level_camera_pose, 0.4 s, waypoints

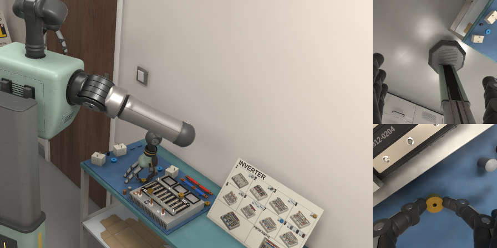R -36 1204 1566, -10 99 -3, -95 -11 -28, 17, tips 0 -19 144, 23 88 141, 0 16 146, -23 85 141. L -524 692 1795, 0 100 0, 94 0 -33, 126, tips 0 76 145, 23 -74 147, 0 -74 147, -23 -74 147. Base. Camera 1239, 7 49 87, 99 -14 0
R491801641490599497405489472017t500500500i500500500m500500500r500500500 L369673699500600500594500467126t500500500i500500500m500500500r500500500 B500500500

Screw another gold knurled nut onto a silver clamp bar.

R491794641490599497405489472003t500523489i500493503m500464480r500494503
